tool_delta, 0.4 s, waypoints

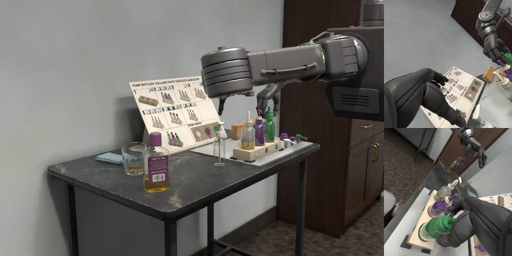R 284 252 1460, 2 100 3, -83 4 -56, 43, tips 13 11 104, 20 67 106, 5 67 105, -8 35 55, -18 33 50. L 84 176 1283, -7 77 64, 9 64 -76, 80, tips 13 7 104, 18 -86 105, 3 -85 106, -11 -86 103, -24 -86 87. Base. Camera 397, 0 20 98, 100 1 0

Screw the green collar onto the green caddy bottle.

R502502499496500416500t500499500i500500500m500499500r500499501l500500500 L500500500500500500499t501500500i500500500m500500500r500500500l500500500 B500500500
